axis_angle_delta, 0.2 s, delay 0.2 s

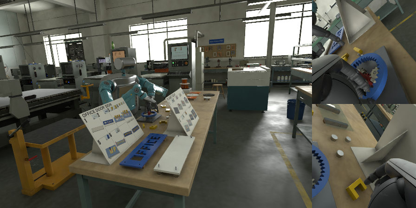R 595 -210 102, 0 0 -100, 71 70 0, 58, tips 15 -3 125, 15 96 126, 6 44 74. L 467 -74 57, 4 -6 -100, -48 88 -7, 10, tips 15 -34 124, 20 -58 126, 4 -59 125. Base. Camera 1495 -1387 518, -57 79 -23, 82 58 -6

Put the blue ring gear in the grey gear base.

right position: 0.0 0.0 0.0; gripper: 5.8; thumb: 0.0 0.0 0.0; index: 0.0 0.0 0.0; middle: 0.0 0.0 0.0
left position: 0.2 0.0 -0.2; rotation: -0.88 0.01 -0.47 1.5; gripper: 0.0; thumb: 0.2 -1.8 -0.7; index: -0.1 1.4 -0.6; middle: 0.0 0.5 -0.2
base: 0.0 0.0 0.0
